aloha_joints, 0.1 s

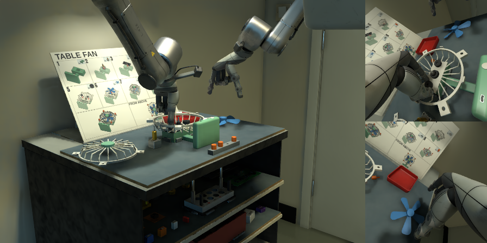R joints 81 59 -124 103 14 -32 111, 664 -261 113, 0 0 -100, 99 13 0, 74, tips 9 -10 133, 17 112 134, 6 47 80, -11 43 71. L joints 85 30 -129 94 7 -29 117, 622 4 62, 0 0 -100, -82 57 0, 9, tips 15 -32 135, 16 -66 137, 7 -47 80, -11 -44 71. Torso joints 833. Camera -245 675 346, 75 -62 -25, -64 -77 -2
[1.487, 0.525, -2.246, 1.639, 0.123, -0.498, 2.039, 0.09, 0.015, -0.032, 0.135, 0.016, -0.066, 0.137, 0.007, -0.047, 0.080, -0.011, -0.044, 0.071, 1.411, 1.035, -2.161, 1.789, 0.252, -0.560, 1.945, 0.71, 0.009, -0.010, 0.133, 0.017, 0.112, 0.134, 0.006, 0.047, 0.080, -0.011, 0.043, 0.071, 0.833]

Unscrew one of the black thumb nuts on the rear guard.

[1.492, 0.503, -2.238, 1.680, 0.223, -0.639, 2.105, 0.00, 0.017, -0.050, 0.129, 0.019, -0.051, 0.130, 0.007, -0.047, 0.077, -0.011, -0.044, 0.068, 1.411, 1.036, -2.160, 1.790, 0.251, -0.560, 1.945, 0.71, 0.009, -0.010, 0.133, 0.017, 0.112, 0.134, 0.006, 0.047, 0.080, -0.011, 0.044, 0.071, 0.833]
